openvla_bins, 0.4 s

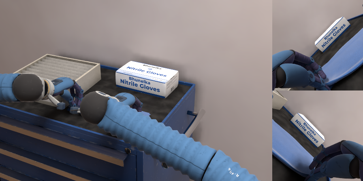R -27 101 1213, 22 63 75, 44 -75 50, 17, tips 15 25 144, 23 57 142, 6 58 142, -10 58 138. L -211 55 1307, 22 63 74, -44 74 -50, 17, tips 15 -26 144, 23 -57 142, 6 -58 142, -10 -58 137. Camera 1639, -1 -88 -47

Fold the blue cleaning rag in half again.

124 132 122 129 128 127 38 128 128 128 128 128 128 128 128 128 128 128 128 124 131 122 129 128 127 38 128 128 128 128 128 128 128 128 128 128 128 128
